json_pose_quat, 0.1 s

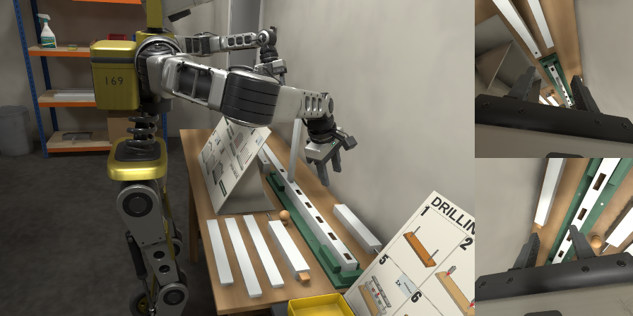R 482 -287 185, 38 7 -92, -77 -53 -36, 50. L 470 193 278, 13 -36 -93, 81 -50 31, 60. Base. Camera 43 -1019 588, 22 88 -41, 98 -21 5
{"right": {"position": [0.482, -0.287, 0.185], "rotation": [0.125, -0.862, 0.467, -0.151], "gripper": 0.050}, "left": {"position": [0.470, 0.193, 0.278], "rotation": [0.192, 0.865, 0.462, -0.026], "gripper": 0.060}, "base": [0.000, 0.000, 0.000]}

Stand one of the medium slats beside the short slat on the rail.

{"right": {"position": [0.499, -0.290, 0.182], "rotation": [0.123, -0.834, 0.518, -0.144], "gripper": 0.053}, "left": {"position": [0.476, 0.226, 0.256], "rotation": [0.210, 0.831, 0.510, -0.075], "gripper": 0.064}}
